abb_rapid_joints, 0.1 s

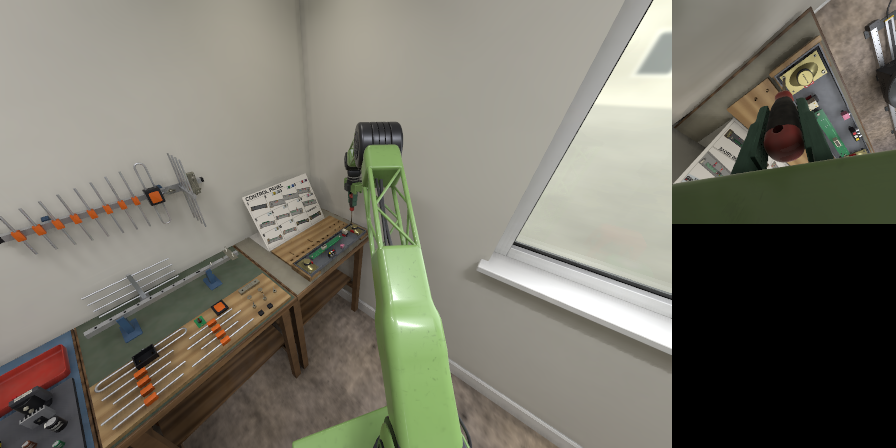R joints 13 52 67 0 60 65, 1033 -218 157, 0 0 -100, -98 -22 0, 32. Torso joints 615. Base. Camera 24 170 760, 79 -23 -56, -28 -96 0
MoveAbsJ [12.6,52.4,67.2,-0.1,60.5,65.0], vmax, fine, tool0;
g_MoveTo 31.8;
Set_torso [614.8];
Set_base [0.0,0.0,0.0];

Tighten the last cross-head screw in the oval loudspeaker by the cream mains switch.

MoveAbsJ [12.6,52.7,67.3,-0.1,60.2,78.0], vmax, fine, tool0;
g_MoveTo 0.5;
